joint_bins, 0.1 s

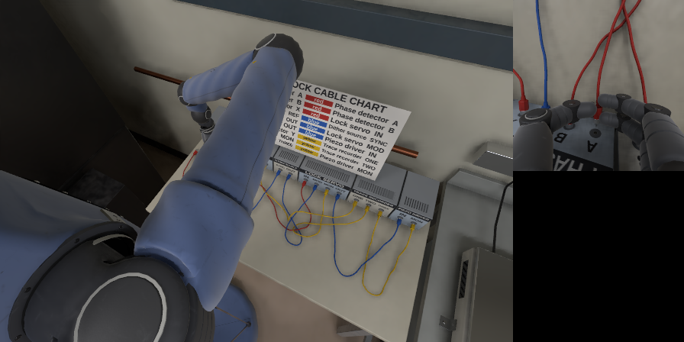R joints 88 -8 -124 84 -68 1 89, 657 153 35, 1 -20 -98, -7 98 -20, 2, tips 0 -15 159, 15 8 160, -15 12 160. Torso joints 941. Base. Camera 135 -369 1001, 45 31 -84, 47 -88 -7

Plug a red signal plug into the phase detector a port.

128 128 128 128 128 128 128 0 128 127 129 128 129 129 128 129 129 128 128 128 128
